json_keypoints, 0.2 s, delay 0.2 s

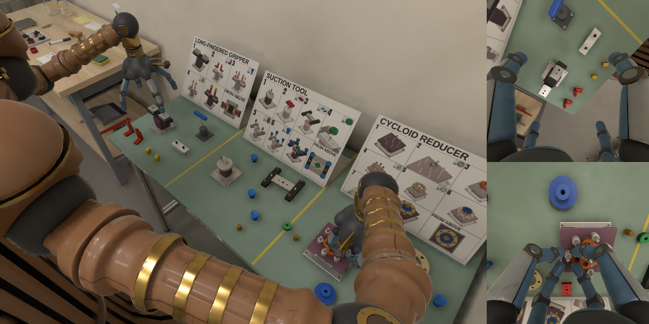R 633 -451 81, 0 0 -100, 57 82 0, 29, tips 0 -23 179, 25 -1 180, 0 25 180, -23 0 179. L 450 446 214, 0 0 -100, 0 -100 0, 195, tips 0 110 179, 110 0 179, 0 -110 179, -110 0 179. Base. Camera 184 -621 900, 37 57 -73, 81 -59 -6
{"right": {"points": [632.9, -451.3, 201.1, 619.0, -470.7, 81.0, 646.9, -430.8, 81.2], "thumb": [0.0, -23.2, 178.7], "index": [25.0, -0.6, 179.6], "middle": [-0.2, 25.0, 179.5], "ring": [-22.5, -0.1, 178.9]}, "left": {"points": [449.8, 445.7, 334.0, 449.7, 338.3, 213.7, 449.6, 553.7, 214.2], "thumb": [0.0, 109.8, 178.8], "index": [109.8, 0.0, 178.8], "middle": [0.0, -109.8, 178.8], "ring": [-109.8, 0.0, 178.8]}, "base": [0.0, 0.0, 0.000]}

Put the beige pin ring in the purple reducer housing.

{"right": {"points": [632.0, -450.9, 236.4, 618.8, -470.4, 116.5, 645.3, -432.6, 116.4], "thumb": [0.0, -23.9, 178.6], "index": [23.0, 0.0, 178.6], "middle": [-0.5, 22.4, 178.6], "ring": [-23.2, 0.1, 179.2]}, "left": {"points": [449.3, 445.7, 334.2, 449.3, 338.2, 214.1, 449.2, 553.6, 214.3]}, "base": [0.0, 0.1, 0.000]}
